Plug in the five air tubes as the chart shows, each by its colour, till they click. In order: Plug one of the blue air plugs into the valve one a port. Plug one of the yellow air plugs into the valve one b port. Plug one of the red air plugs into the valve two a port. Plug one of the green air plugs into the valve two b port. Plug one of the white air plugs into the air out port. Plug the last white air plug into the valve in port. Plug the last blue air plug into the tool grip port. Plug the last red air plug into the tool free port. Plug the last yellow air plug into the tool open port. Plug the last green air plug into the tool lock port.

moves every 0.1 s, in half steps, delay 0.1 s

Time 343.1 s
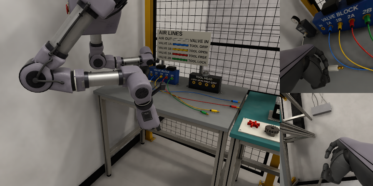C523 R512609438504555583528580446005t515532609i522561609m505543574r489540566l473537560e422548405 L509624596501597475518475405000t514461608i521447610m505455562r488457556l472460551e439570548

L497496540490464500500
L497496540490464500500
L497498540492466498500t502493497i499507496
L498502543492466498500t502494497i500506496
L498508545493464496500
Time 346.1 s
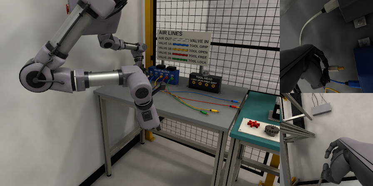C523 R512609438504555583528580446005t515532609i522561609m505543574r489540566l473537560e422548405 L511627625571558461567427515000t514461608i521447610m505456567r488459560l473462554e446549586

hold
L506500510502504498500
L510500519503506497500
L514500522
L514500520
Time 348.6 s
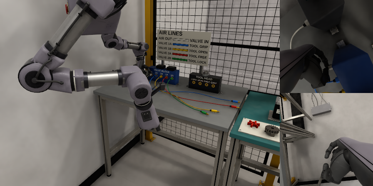C523 R512609437504555583528579446005t515532609i522561609m505543574r489540566l473537560e422548405 L516627634571558460559420489000t514460609i521446611m505455563r488457556l472460551e453548586

L509496516
L511498513
L514496511
L516490510
L516484512
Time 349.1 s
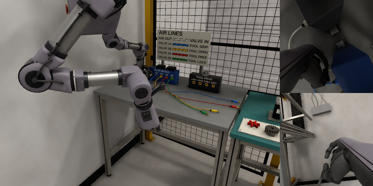C523 R511609438504555583528579446005t515532609i522561609m505543574r489540566l473537560e422548405 L516628634571558460559420489000t514460609i521446610m505455563r488457556l472460551e454548586

L512484511
L507490506
L500498500
L495500495
L492502490
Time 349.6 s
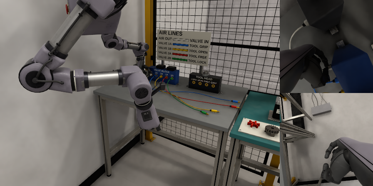C523 R512609438504555583528580446005t515532609i522561609m505543574r489540566l473537560e422548405 L516627634571558461559420488000t514460609i521446610m505455563r488457556l472460551e451549586

L492502490
hold
hold
hold
L500502500i499512492
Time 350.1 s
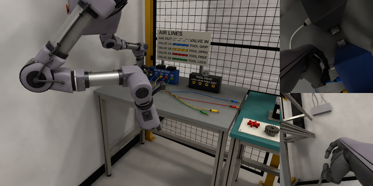C523 R512609438504555583528580446005t515532609i522561609m505543574r489540566l473537560e422548405 L516627633571558461559420488000t515460608i521447610m505455563r488457556l472460551e449549586

L499500504t502493495i500508494m500500502r500501502l500501502
L486488507t501502499i500499498m500501507r500502506l500501504
L471470510t501507500i501493500m500500508r500501506l501502507
L462446497502502500500t501508501i501492500m500500506r500501506l500502507
L465432475503508505500t500506501i501494501m500500505r500501505
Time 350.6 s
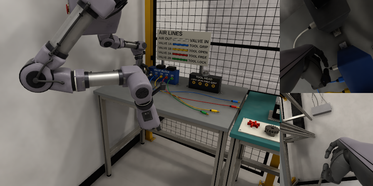C523 R512609438504555583528580446005t515532609i522561609m505543574r489540566l473537560e422548405 L511621634571559461559420487002t516465608i522441610m505456571r489459562l473462558e440545589

L488446456506518512500
L511468453509524516500
L527486453512528517500
L528494457514528518500
L528494459516528518500
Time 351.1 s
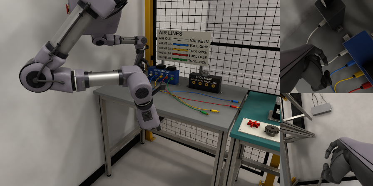C523 R512609438504555583528580446005t515532609i522561609m505543574r489540566l473537560e422548405 L512613622553572454565431467006t516468609i522439610m505456574r489460566l473463560e437547587

L528494459516528518500
L528496459516530518500
L528496459519530517500
L528496457521528515500
L528496457522528513500
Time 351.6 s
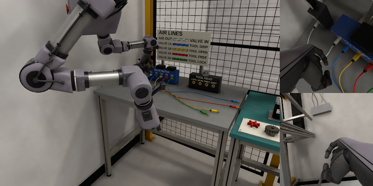C523 R512609438504555583528579446005t515532609i522561609m505543574r489540566l473537560e422548405 L518612612529585457562449440006t516468609i522439610m505456574r489460566l473463560e449559573

L528496457522528511500
L528496459522528511500
L524498458522528511500
L527498455522530509500
L527498455523530507500
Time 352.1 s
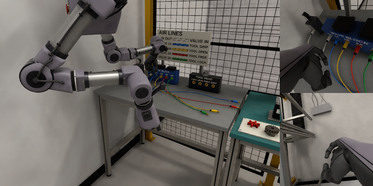C523 R512609438504555583528579446005t515532609i522561609m505543574r489540566l473537560e422548405 L524611602510595470547469418006t516468609i522439610m505456574r489460566l473463560e460567554

L526496459523528505500
L526496459524528503500
L526496459524528503500
L526498459524528503500
L525498461522526501500
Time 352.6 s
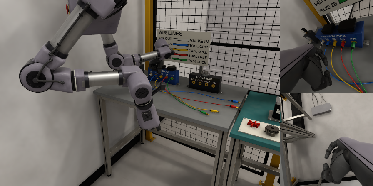C523 R512609438504555583528579446005t515532609i522561609m505543574r489540566l473537560e422548405 L531610591501599489525489404006t516468609i522439610m505456574r489460566l473463560e465571535

L520498468519522498500
L511498478515516499500
L507500489
L503502497502502498500
hold
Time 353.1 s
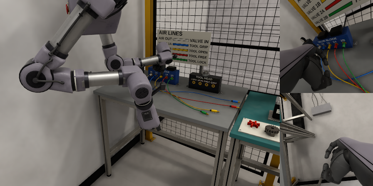C523 R512609438504555583528580446005t515532609i522561609m505543574r489540566l473537560e422548405 L534610587500600500512500401006t516468609i522439610m505456574r489460566l473463560e464571526

hold
B500499499
B505495494
B512486484
B521475472
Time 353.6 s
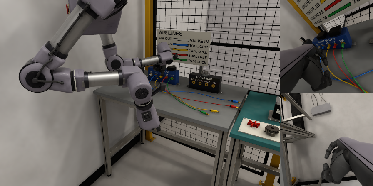C523 R513609436505555583527580446005t515532609i522561609m505543574r489540566l473537560e423548404 L538610584500600500511500401006t516468609i522439610m505456574r489460566l473463560e468571524

B529464461
B535456453
B538452447
B539450445
B540449445
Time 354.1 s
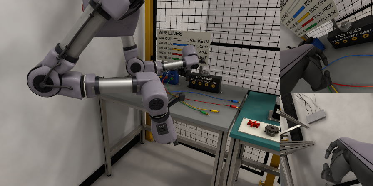C523 R530609409519555581517580442005t515532609i522561609m505543574r489540566l473537560e435548393 L580610551500600500494500400006t516468609i522439610m505456574r489460566l473463560e500571504

B538451447
B533458453
B528465461
B522474471
B513484482
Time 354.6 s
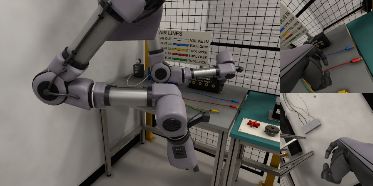C523 R541608381532555577508579440005t515532609i522561609m505543574r489540566l473537560e445548381 L613610513500600500478500402006t516468609i522439610m505456574r489460566l473463560e526571480

hold
hold
hold
hold
hold
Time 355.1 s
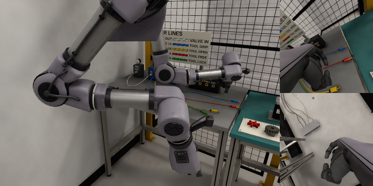C523 R541609380533555577507580440005t515532609i522561609m505543574r489540566l473537560e445548381 L615610511501600500477500403006t516468609i522439610m505456574r489460566l473463560e528571479

hold
hold
hold
L511506515
L523512534
L536516556
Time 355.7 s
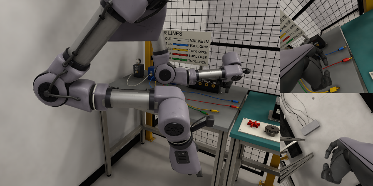C523 R541609379533555577507579440005t515532609i522561609m505543574r489540566l473537560e445548381 L616611512500600500477500403006t516468609i522439610m505456574r489460566l473463560e530571482

L546520566
L550522575
L550522575
L549522575
L546522570
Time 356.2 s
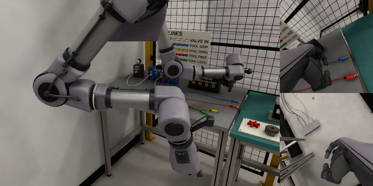C523 R541609380533555577507580440005t515532609i522561609m505543574r489540566l473537560e445548381 L628617531500600500477500403006t516468609i522439610m505456574r489460566l473463560e542567496

L538516556
L526512539
L512506519
hold
hold
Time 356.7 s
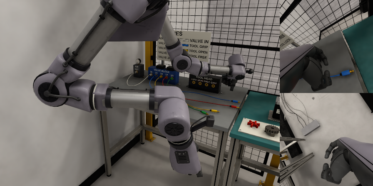C523 R541609380533555577507580440005t515532609i522561609m505543574r489540566l473537560e445548381 L635620542500600500477500403006t516468609i522439610m505456574r489460566l473463560e549563501

hold
L503518495502502500500
L508536494
L510554490500502500500
L512560491
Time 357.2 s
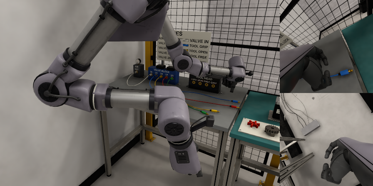C523 R541609380533555577507579440005t515532609i522561609m505543574r489540566l473537560e445548381 L636625541500600500476500403006t516468609i522439610m505456574r489460566l473463560e552562499

L508558492500502500500
L505550495
L502540498
L502532500
L500518500
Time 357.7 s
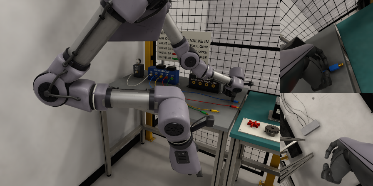C523 R541609380533555577507580440005t515532609i522561609m505543574r489540566l473537560e445548381 L638638540500600500475500403006t516468609i522439610m505456574r489460566l473463560e559558496

L498508500
hold
hold
Lt500498500i500502500
Lt500494500i500505500
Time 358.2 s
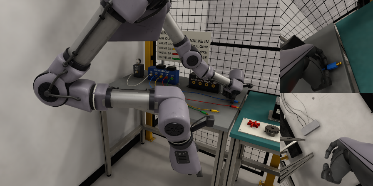C523 R541609380533555577507580440005t515532609i522561609m505543574r489540566l473537560e445548381 L638640540500600500475500403005t516467608i522440609m505456574r489460566l473463560e560558496

Lt500495500
Li500505500
L498502502t500498500i500500501
Lt501499498i500503498m500500499l500500499
L498502500t501494497i499506496m500500497r500500497l500500498
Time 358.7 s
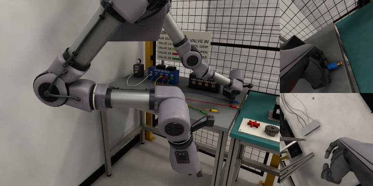C523 R541609380533555577507580440005t515532609i522561609m505543574r489540566l473537560e445548381 L638640540500600500475500403000t516463608i522444609m505456574r489460566l473463559e560558496

Lt501491495i499510494l500500497
Lt501490496i499510495m500500497r500500497
Lm500500497r500500497l500500498
L502496500t502490496i499509495m500500497l500500498
L502478500i499510495m500500497r500500497l500500498
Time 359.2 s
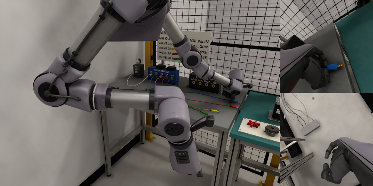C523 R541609380533555577507580440005t515532609i522561609m505543574r489540566l473537560e445548381 L638640540500600500475500403000t514462607i521446608m505456569r489460561l473463556e560558496

L498458502m500500497r500499497l500500498
L488446506496492501500
L479444510493482503500t503489495i499510494m500500497r500499498l500499498
L475458511491472504500
L471476512487468505500
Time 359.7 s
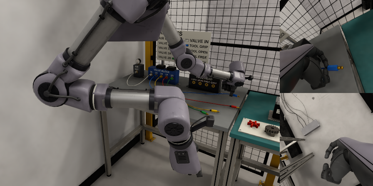C523 R541609380533555577507580440005t515532609i522561609m505543574r489540566l473537560e445548381 L634627541499600496486496401000t514461607i521447609m505456564r488459557l473462553e553561499

L468488513487466505500m500499498r500499499l500499499
L468492515487466503500
L468496513487466503500
L466496513485466501500r500499499l500499499
L466496515485464501500
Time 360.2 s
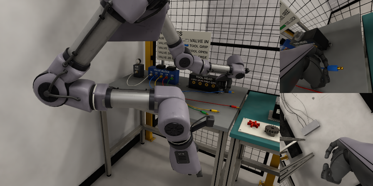C523 R541609379533555577507580440005t515532609i522561609m505543574r489540566l473537560e445548381 L626625544501599483517483403000t514461607i521447609m505455562r488458556l472461551e552561505

L466496515487466501500
L468494513486466499500
L468494513486466499500
L464496514486466497500
L466496515486466497500
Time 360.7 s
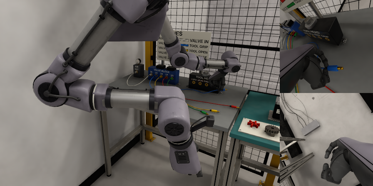C523 R541609380533555577507580440005t515532609i522561609m505543574r489540566l473537560e445548381 L618624547510596473546472416000t513461607i521447609m505455562r488457556l472460551e546561513

L464504514486466497500
L466510515489468495500
L469516511491474496500
L475518509493482496500
L488510506497490497500
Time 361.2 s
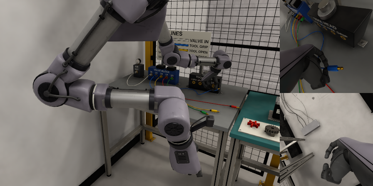C523 R541609380533555577507580440005t515532609i522561609m505543574r489540566l473537560e445548381 L610627550521592468564462433000t513461607i521447609m505455562r488457556l472460551e539560520

hold
L500500500
hold
hold
hold
L497502505491488496500
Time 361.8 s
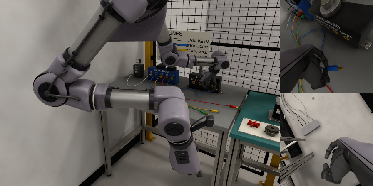C523 R541609380533555577507580440005t515532609i522561609m505543574r489540566l473537560e445548381 L609627550522592468565462434000t513461607i521447609m505455562r488457556l472460551e538561521

L491506510481478492500
L490506516479472491500
L491504514479472491500
L495504513478472489500
L495504513478472489500
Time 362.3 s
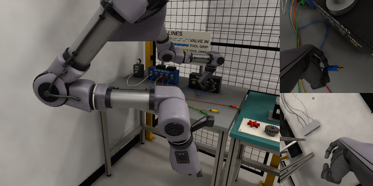C523 R541609379533555577507580440005t515532609i522561609m505543574r489540566l473537560e445548380 L608628553538583460574447458000t513461607i521447609m505455562r488457556l472460551e533557530

L497504514478472491500
L499502512478474491500
L501502513480474489500
L502500511480472489500
L504500509478472489500
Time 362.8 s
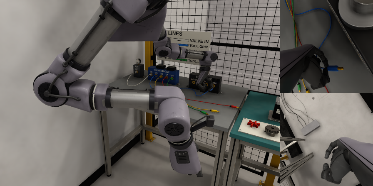C523 R541609380533555577507580440005t515532609i522561609m505543574r489540566l473537560e445548380 L608629556556571457575434489000t513461607i521447609m505455562r488457556l472460551e530552538

L508498510478472489500
L510498510479472491500
L511498507479476491500
L507498504487484493500
hold
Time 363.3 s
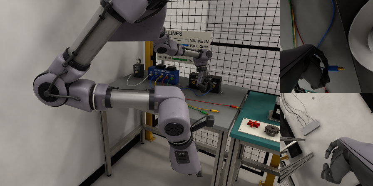C523 R541609380533555577507580440005t515532609i522561609m505543574r489540566l473537560e445548381 L611628558571558460568429517000t513461607i521447609m505455562r488457556l472460551e529549542

hold
hold
L506500508
L511502517
L516500520
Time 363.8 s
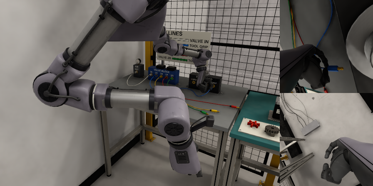C523 R541609380533555577507580440005t515532609i522561609m505543574r489540566l473537560e445548381 L612628560571558460568429517000t513461607i521447609m505455562r488457556l472460551e531548542

L514500520
L511500517
L507500514
L506500510
L506500508
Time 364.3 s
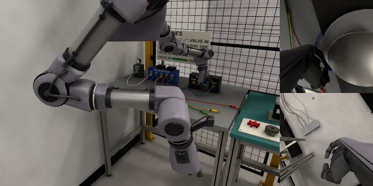C523 R541609380533555577507580440005t515532609i522561609m505543574r489540566l473537560e445548381 L615628564571558460568429517000t513461607i521447609m505455562r488457556l472460551e538547540

L505500507
L503500505502502500500
L503502505509508496500
L503500505517514489500
L503500507522518486500
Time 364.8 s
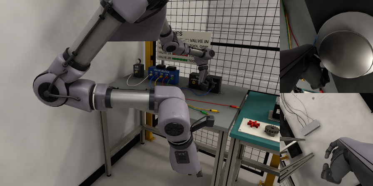C523 R541609379533555577507579440005t515532609i522561609m505543574r489540566l473537560e445548381 L616628565571558460566426509000t513461607i521447609m505455562r488457556l472460551e538547540

L504496509522518486500
L508494510521516488500
L508492512519514490500
L507494514512510492500
L511492515
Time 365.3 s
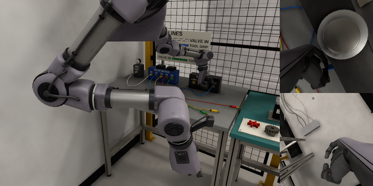C523 R541609379533555577507579440005t515532609i522561609m505543574r489540566l473537560e445548381 L616628566570559459559420488000t514461608i521446609m505455562r488457556l472460551e532549541

L514488518
L514484518
L512484519
L511486517
L508490518i499513492
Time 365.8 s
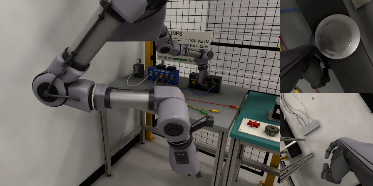C523 R541609379533555576507579440005t515532609i522561609m505543574r489540566l473537560e445548381 L617627567570558459559420488000t514460608i522445610m505455562r488457556l472460551e533548541

L508494518
L511498517
L511498515i499512493
L513494513t503494497i500508495m500500501r500500501
L516490512t503497499i500505497m500501503r500501502l500501502
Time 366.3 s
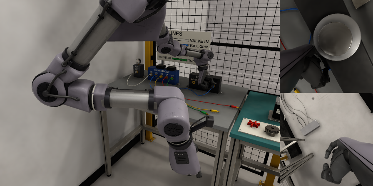C523 R541609379533555576507579440005t515532609i522561609m505543574r489540566l473537560e445548381 L617628567570558459559420488000t514461608i521446610m505455563r488457556l472460551e534549540

L516486512m500501504r500501503l500501503
L514482511t502496498i499506497r500501503
L506490508t502495498i499508496m500500502
L500500502t502494497
L497502495i499509495
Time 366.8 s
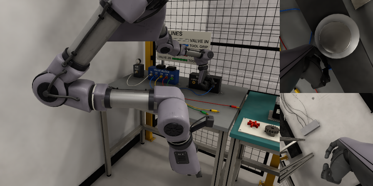C523 R541609379533555577507579440005t515532609i522561609m505543574r489540566l473537560e445548381 L617627567571558460559420488000t515461608i522446610m505456567r488458559l473461554e532549541

L494500488t502493497i499509495m500500499r500500499
L494500488t501492496i499510494l500500499
Lm500500498r500500498
Lt501490495i499510494
L499502496i499511493m500500498r500499499l500499499
hold
